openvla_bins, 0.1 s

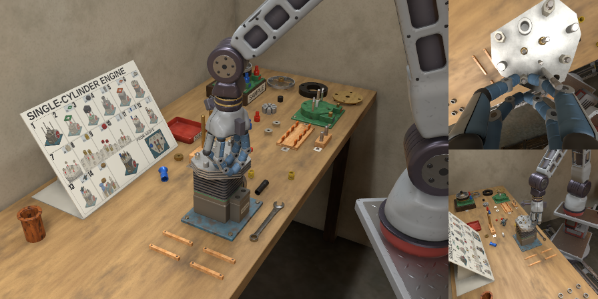R 7 36 1052, -1 85 52, 83 -28 48, 10, tips 18 -12 146, 18 15 146, -18 7 147, -18 -6 147. Base. Camera 761, 0 -86 -52

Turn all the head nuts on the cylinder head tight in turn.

127 128 128 127 130 129 0 128 139 117 128 115 110 128 117 109 128 139 109 128 128 128
